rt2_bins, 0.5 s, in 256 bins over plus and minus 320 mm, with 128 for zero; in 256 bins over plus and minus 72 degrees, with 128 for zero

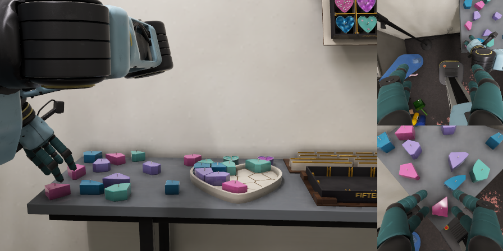R 432 -8 913, 40 -29 -87, -58 -81 0, 45, tips 19 -31 131, 19 30 131, -19 30 131, -19 -30 131. L 323 201 1214, 20 0 -98, 0 -100 0, 112, tips 19 66 131, 19 -66 131, -19 -66 131, -19 66 131. Base. Camera -357 -456 1197, 96 18 -22, 19 -98 -1

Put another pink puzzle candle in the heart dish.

0 128 129 117 128 128 128 150 128 128 128 128 128 128 128 129 128 128 127 128 128 128 128 128 128 128 0 128 128 128 128 128 128 128 128 128 128 128 128 128 128 128
